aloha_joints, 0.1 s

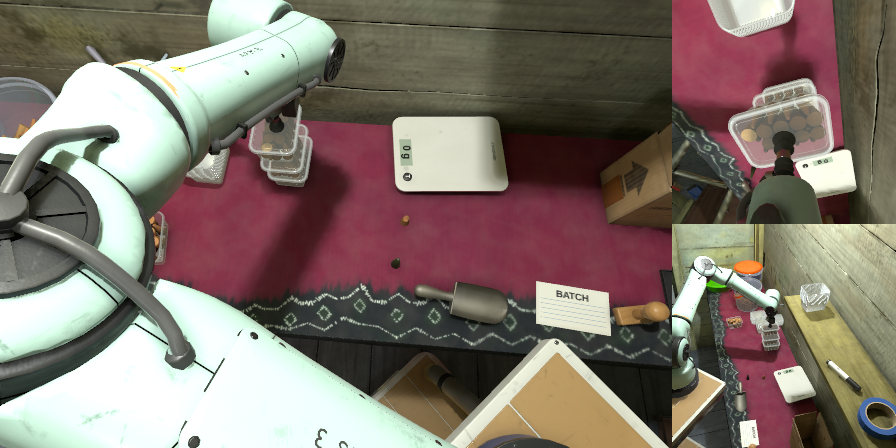R joints -25 67 -60 103 -109 -58 -108, 855 -169 161, 0 1 -100, 67 -74 0, 0. Camera 512 -14 706, 26 -21 -94, -65 -76 -1
[-0.443, 1.169, -1.052, 1.790, -1.904, -1.015, -1.877, 0.00]

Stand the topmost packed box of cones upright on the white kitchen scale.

[-0.443, 1.169, -1.052, 1.790, -1.904, -1.016, -1.877, 0.00]
